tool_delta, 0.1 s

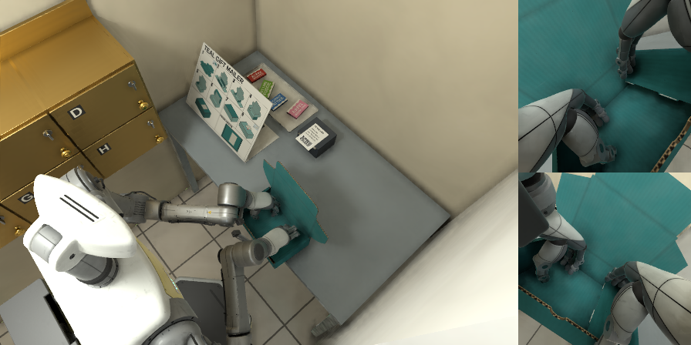R 36 1286 396, 5 99 9, 80 -9 59, 104, tips 8 -18 129, 26 118 132, 6 119 132, -11 123 127. L -4 1327 513, 4 100 -7, -95 2 -32, 44, tips 14 -21 134, 24 -80 136, 7 -82 135, -11 -81 131. Base. Camera 2146, -2 89 46, 100 2 0

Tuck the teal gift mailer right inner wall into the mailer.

R502499512519498499500t501504502i499500500m500500500r499496502 L499502514498501500508t500502500i500500500m501490504r500500500 B500500500
